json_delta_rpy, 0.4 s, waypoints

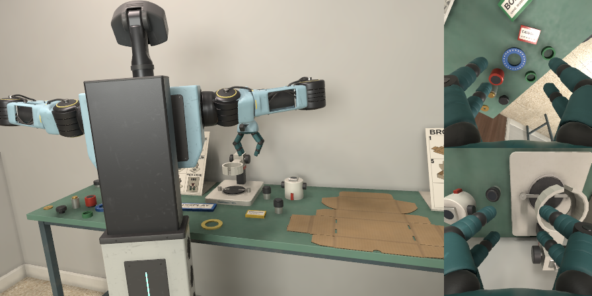R 376 -317 980, 0 0 -100, 34 94 0, 50, tips 19 -33 131, 19 33 131, -19 33 131, -19 -32 131. L 378 251 980, 0 0 -100, -94 -34 0, 72, tips 19 44 132, 19 -44 132, -19 -44 132, -19 43 132. Base. Camera -875 -224 1262, 98 1 -20, 0 -100 -7

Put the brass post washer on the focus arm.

{"right": {"position": {"x": 0.1, "y": 0.3, "z": 0.1}, "thumb": {"thumb_x": 0.0, "thumb_y": -0.4, "thumb_z": 0.0}, "index": {"index_x": 0.0, "index_y": -0.1, "index_z": 0.0}, "middle": {"middle_x": 0.0, "middle_y": -0.3, "middle_z": 0.0}, "ring": {"ring_x": 0.0, "ring_y": -1.9, "ring_z": 0.0}}, "left": {"position": {"x": -0.2, "y": 0.2, "z": 0.2}, "grip": 1.00, "thumb": {"thumb_x": 0.0, "thumb_y": 21.8, "thumb_z": -1.2}, "index": {"index_x": 0.0, "index_y": -21.9, "index_z": -1.0}, "middle": {"middle_x": 0.0, "middle_y": -21.9, "middle_z": -1.0}, "ring": {"ring_x": 0.0, "ring_y": 22.4, "ring_z": -1.4}}, "base": {"forward": 0.4, "left": 0.0, "turn_left": 0.0}}
